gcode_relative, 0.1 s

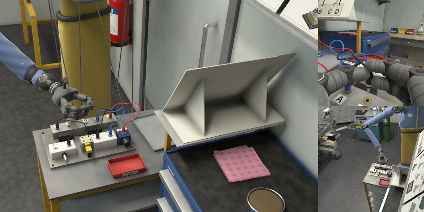R 696 -451 111, 98 19 -8, 19 -98 0, 0, tips 0 -14 159, 15 1 159, -15 11 160. Base. Camera 1937 -1088 1116, -63 52 -57, 60 80 6

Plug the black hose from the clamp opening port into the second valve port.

G91 G1 X-0.4 Y-0.1 Z-1.6
